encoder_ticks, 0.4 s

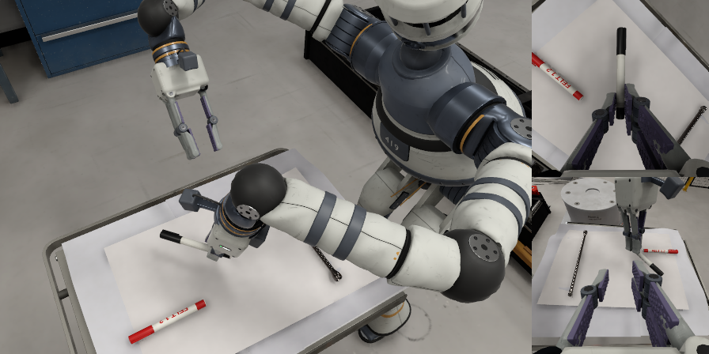R joints 147 43 72 88 -31 -61 121, 482 -67 968, 6 75 -66, 100 0 8, 33. L joints 124 31 99 80 102 81 4, 533 76 875, 14 -38 -91, -74 -66 16, 12. Torso joints 354. Camera 672 487 1512, -33 -59 -74, -87 50 -1
3716,2539,2864,3048,1691,1360,3428,33,3455,2399,3173,2959,3211,2972,2097,12,354

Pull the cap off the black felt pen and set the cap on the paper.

3710,2353,2834,2925,1605,1329,3391,33,3440,2441,3199,2978,3272,3032,1893,9,354
